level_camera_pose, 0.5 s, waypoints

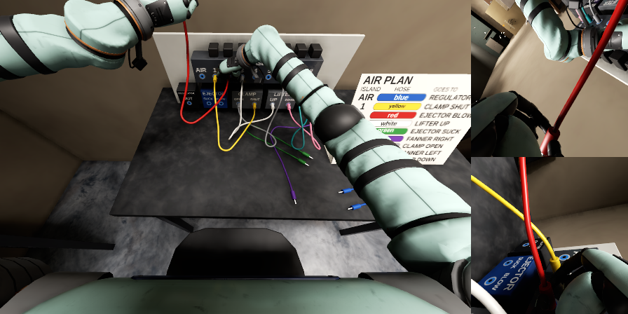R -29 349 561, -6 86 51, -100 -8 2, 2, tips 18 28 90, 16 48 92, 6 38 53. L -117 105 474, 7 -8 99, -99 11 8, 3, tips 14 -27 90, 15 -48 91, 6 -38 53. Base. Head 0 52. Camera 522, 0 85 53, 100 0 0
R493587390494586551400492502002t500500500i500500500m500500500 L471526368507492599401511508003t500500500i500500500m500500500 B500500500 E500500

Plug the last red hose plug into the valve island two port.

R493587389494587550400492502000t500517491i503484489 L471527369507492599401510508000t501494497i501507496
